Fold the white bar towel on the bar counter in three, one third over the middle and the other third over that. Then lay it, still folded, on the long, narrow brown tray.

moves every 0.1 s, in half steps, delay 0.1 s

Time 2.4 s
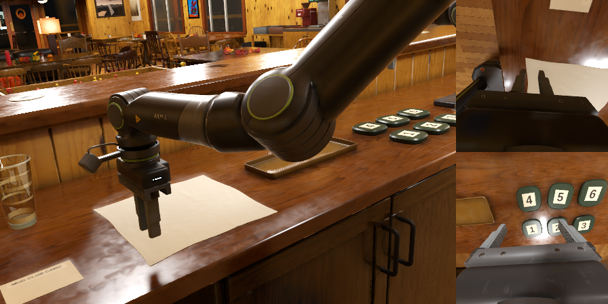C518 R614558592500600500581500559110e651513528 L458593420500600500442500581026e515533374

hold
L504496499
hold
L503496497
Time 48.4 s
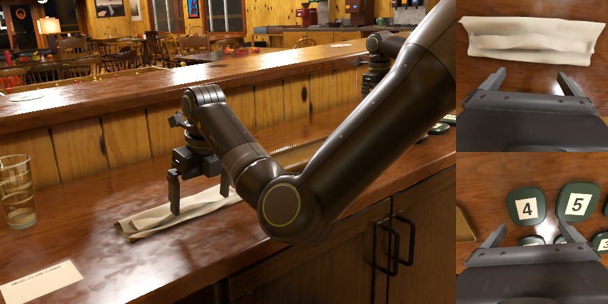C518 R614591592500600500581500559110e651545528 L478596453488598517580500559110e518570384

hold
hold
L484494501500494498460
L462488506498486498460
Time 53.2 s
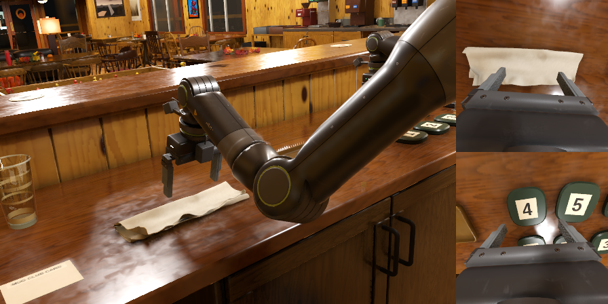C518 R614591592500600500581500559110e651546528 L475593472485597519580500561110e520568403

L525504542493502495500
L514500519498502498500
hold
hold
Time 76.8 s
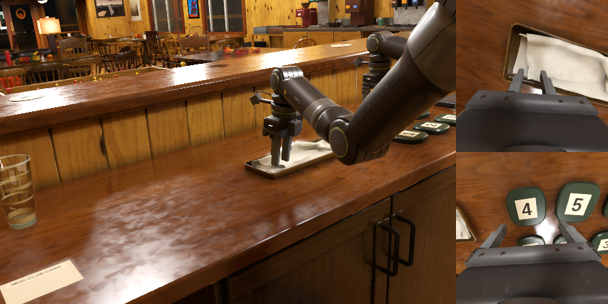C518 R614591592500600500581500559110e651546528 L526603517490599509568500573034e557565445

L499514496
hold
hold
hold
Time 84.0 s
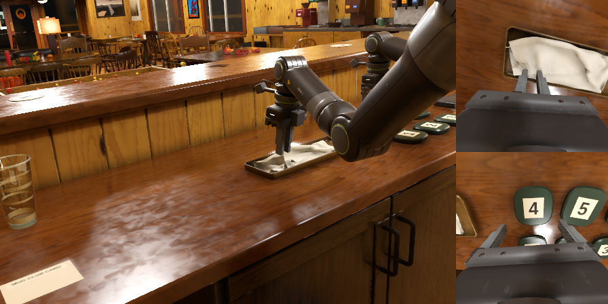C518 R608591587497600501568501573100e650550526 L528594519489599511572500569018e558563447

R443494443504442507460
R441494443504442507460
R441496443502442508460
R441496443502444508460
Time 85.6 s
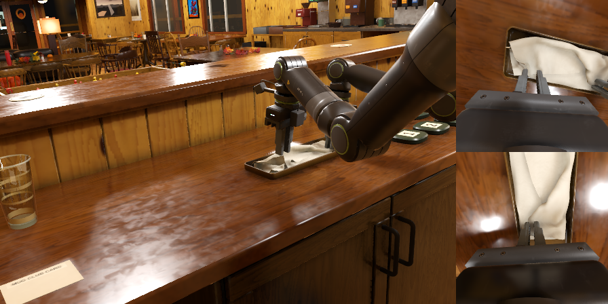C518 R565604546483598488442500581008e628562503 L528594519489599511572500569018e558563447

R502506498
R502502498
hold
hold
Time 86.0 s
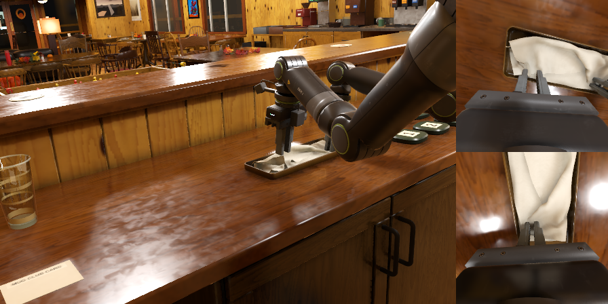C518 R565605546483598488442500581008e628562503 L528594519489599511572500569018e558563447

R504502501 L508500507500504500489
R509502504 L516500517502506502500
R514502507 L525500529502508502500
R519502510 L530502536500510502500
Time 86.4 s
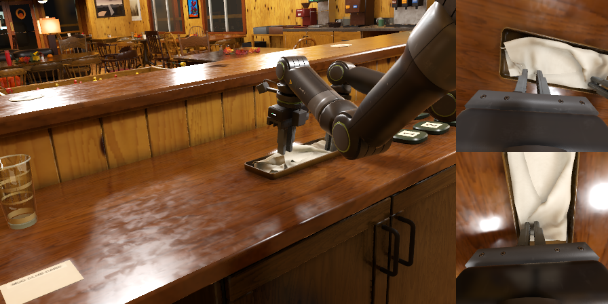C518 R566605547483598488442500581008e628563503 L531595523489599512575500566018e560562449

R521502512 L533504540502510502500
R521502512 L532506536502510500500
R518502508 L527512529502510500500
R514504507 L521516522502508500500
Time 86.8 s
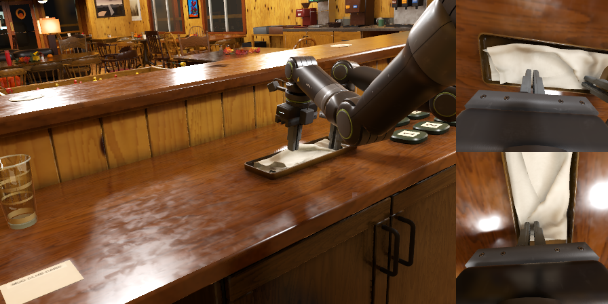C518 R569605549483598488442500581008e631563505 L538597531490599513580500560004e563557454

L515514511500504500500
L510508506
hold
hold
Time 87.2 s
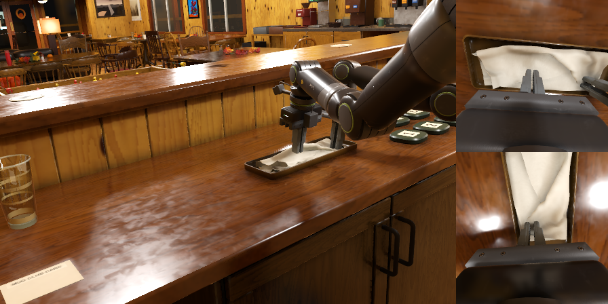C518 R570605550483598488442500581008e631563505 L540599533490599513581500559004e564555455

L500498498
L500500498500502500500
hold
hold
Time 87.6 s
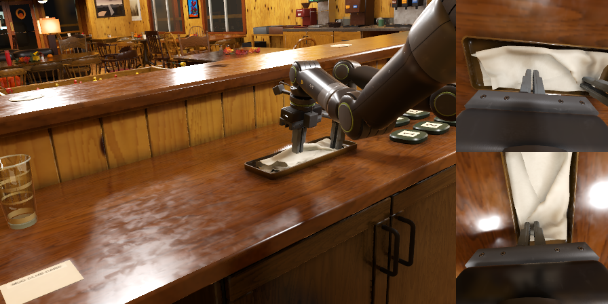C518 R570605550483598488442500581008e631563505 L540599534490599513581500558004e563555455

L501504496
L501512496
L502520498
L502522498
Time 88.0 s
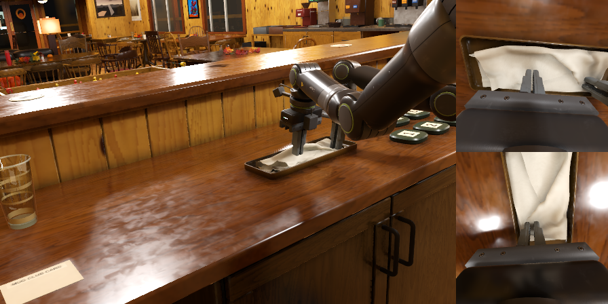C518 R570605550483598488442500581008e631563505 L540602533490599513581500558004e563556455

L499518496
L499512496
L497504495
L494502489
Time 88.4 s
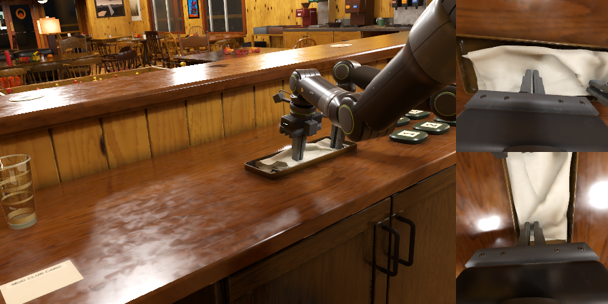C518 R570605550483598488442500581008e631563505 L540605533490599514582500558004e563556454

L486502485
L484502481
L483502479
L483502479
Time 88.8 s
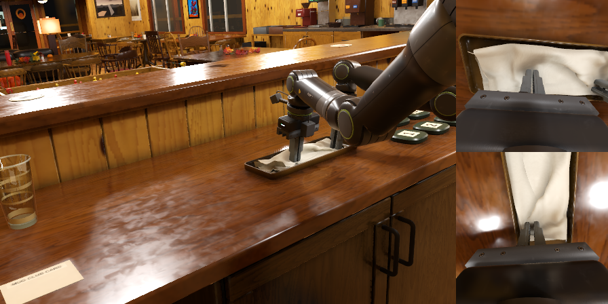C518 R570605550483598488442500581008e631563505 L537605531490599514582500558004e562559452

L482502481
L484502481
L484502483
L486502485
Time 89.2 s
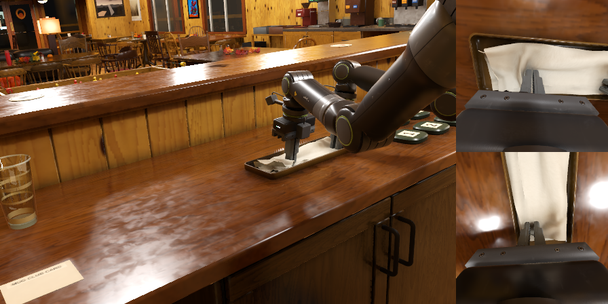C518 R570605550483598488442500581008e631563505 L534605528491599514582500558004e561561450

L491502488
hold
hold
hold
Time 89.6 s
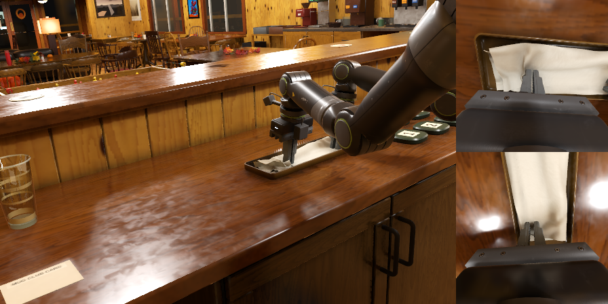C518 R570605550483598488442500581008e631563505 L533605527490599514582500558003e560561450

L499490496
L499478496
L494468493
L487466488
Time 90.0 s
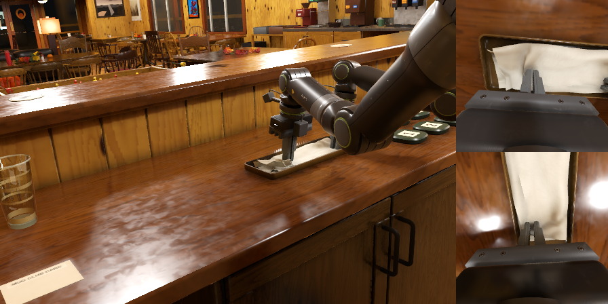C518 R570605550483598488442500581008e631563505 L532601526490599514581500558004e560561450

L471474482
L460488474
L462504474
L471516480
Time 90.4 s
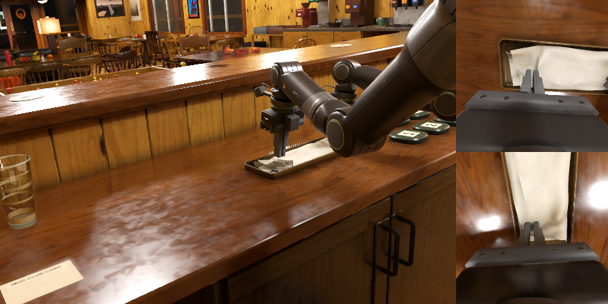C518 R570605550483598488442500581008e631563505 L524598522490599514582500558004e555562447

L485524487
L495528495
L502524498
L502518498
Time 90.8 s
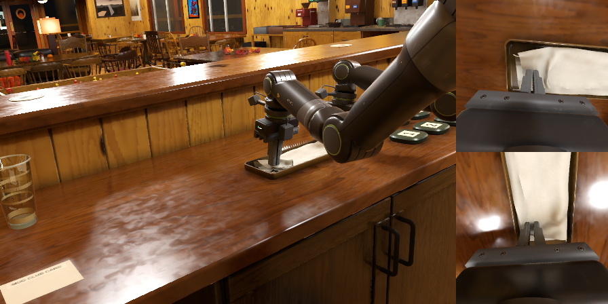C518 R570605550483598488442500581008e631563505 L522604521490599513582500558004e554563446

L497510497
L492502493
L487502488
L485502487
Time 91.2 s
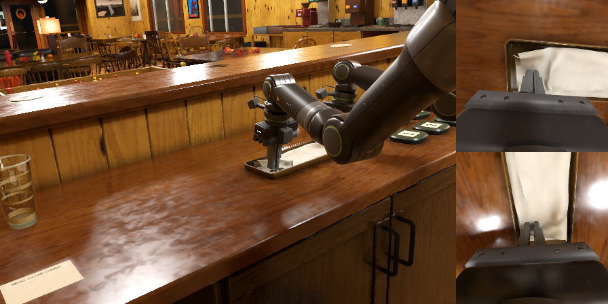C518 R570605550483598488442500581008e631563505 L521605520490599514581500558003e553564445

L482502485
L482502485
L485502487
L487504488
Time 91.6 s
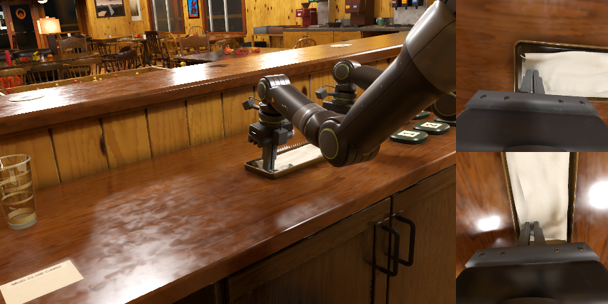C518 R570605550483598488442500581008e631563505 L518605518491599514582500558003e551564443

L492504492
hold
hold
R504498499 L497498497
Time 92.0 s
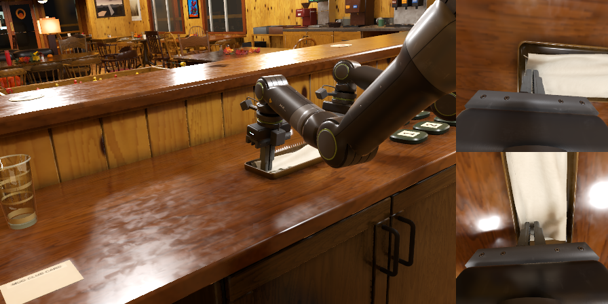C518 R570605550483598488442500581008e631563505 L517605517491599514582500558003e551564443

R504492499 L497494497
R503482497 L499482496
R503470495 L501470496
R503458495 L503456497
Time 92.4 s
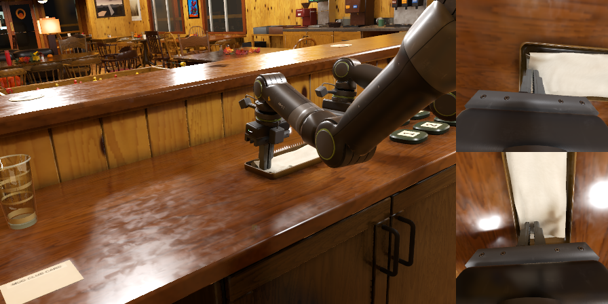C518 R570601550483598488442500582008e631563506 L516602517490599514581500558004e550564443

R502450498 L503450497
R502458498 L502460498
R502474498 L500474498
R502488498 L500486498
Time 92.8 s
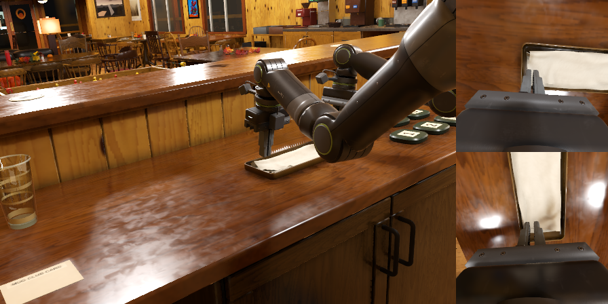C518 R570593550483598488442500582008e631561507 L516593517490599514582500558004e549562445

hold
R502498498
hold
hold
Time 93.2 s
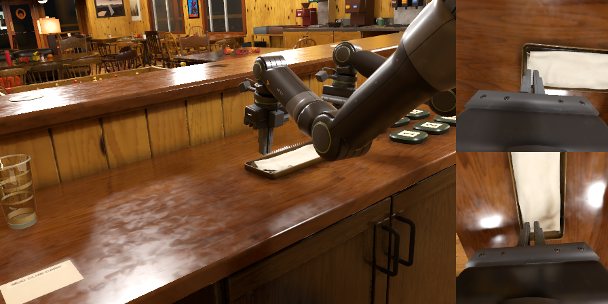C518 R570593550483598488442500582008e631560508 L516593517490599514581500558004e549562445

hold
R502498498
R501496496
hold
